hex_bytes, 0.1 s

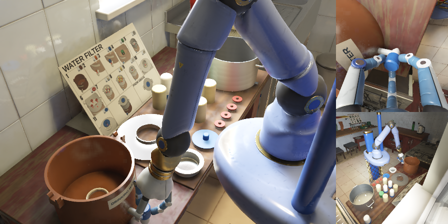R -70 719 506, -30 95 -2, 54 15 -83, 33, tips 0 -25 147, 22 13 147, -21 12 147. Base. Camera 805, -1 62 79, 100 1 0

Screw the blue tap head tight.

7FB806803826817891E338008297F07D07E27E48387E57E8800800800
